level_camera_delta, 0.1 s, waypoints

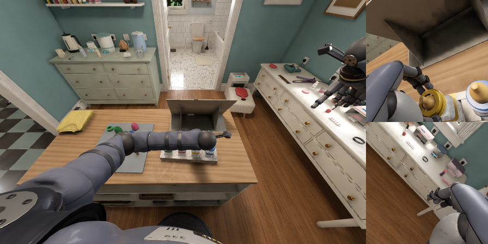R 556 300 370, 0 100 0, 97 0 23, 96, tips 15 -12 123, 21 106 124, 4 106 125, -13 107 122, -28 104 102. L 75 564 356, 1 100 1, 24 1 -97, 41, tips 15 -18 124, 24 -74 125, 6 -74 125, -10 -43 56, -22 -42 51. Base. Camera 705, 0 74 67, 100 0 0

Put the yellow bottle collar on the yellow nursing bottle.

R500500500t500500500 L500504500500500501486t501489498i499507499m500505498r500500500l501500501 B500500500
